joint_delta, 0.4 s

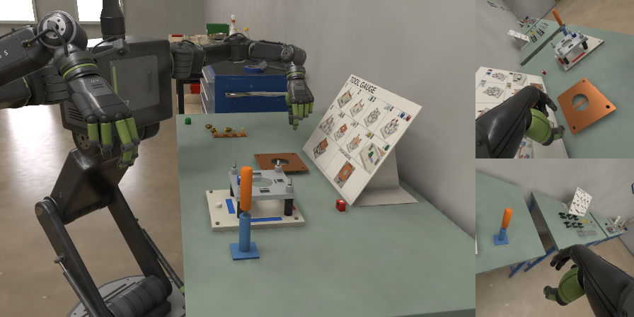R joints 94 76 -66 121 77 -89 47, 430 -330 246, 0 0 -100, 100 -8 0, 41, tips 15 19 124, 24 75 125, 6 75 126, -10 40 66, -21 39 60. L joints 74 95 -73 111 112 -59 -35, 384 389 125, 0 0 -100, -70 71 0, 19, tips 14 -23 124, 15 -71 126, 6 -44 74, -10 -40 66, -21 -39 59. Torso joints 398. Base. Camera 1002 -747 517, -55 75 -37, 80 60 2

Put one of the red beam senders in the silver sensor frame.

R500500500500500500500501t500500500i500500500m499501500r500500500l500500500 L518584457465479542561499t500500500i499500500m500500500r500500500l500500500 B500500500
